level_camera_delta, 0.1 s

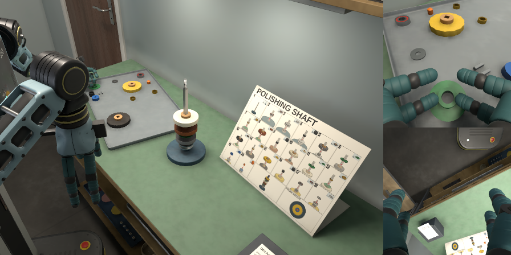R -209 459 453, 0 100 0, -20 0 98, 112, tips 19 -66 131, 19 66 131, -19 66 131, -19 -66 131. L -473 782 1411, 85 52 -7, -8 0 -100, 21, tips 19 19 109, 19 -19 109, -19 -19 109, -19 18 109. Base. Camera 812, 0 60 80, 100 0 0

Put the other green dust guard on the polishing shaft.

R500500500 L500502500500500501501t500500500i500501500m500500500r500500500 B500500500
